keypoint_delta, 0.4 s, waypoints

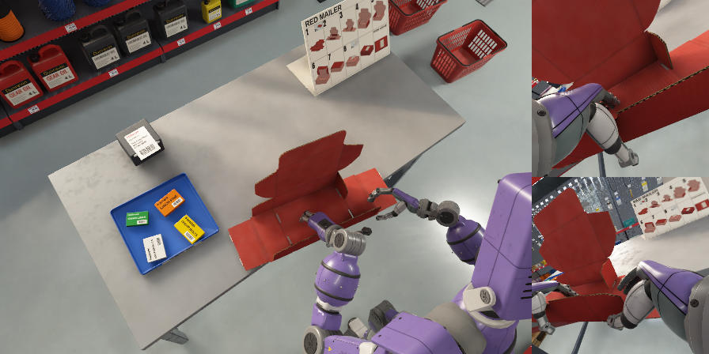R 441 1189 467, -81 53 -25, -33 -6 94, 52, tips 15 13 124, 21 80 125, 4 80 125, -12 81 122. L 247 1218 393, -1 100 0, 54 0 -84, 96, tips 16 8 122, 21 -106 124, 4 -106 125, -13 -107 122. Base. Camera 1235, 5 90 43, 100 -6 0

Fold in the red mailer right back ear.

R500501501501500496498500504t500500500i500500500m500500500r500500500 L503514497496500503503500497t499500500i500500500m502506503r500500500 B500500500
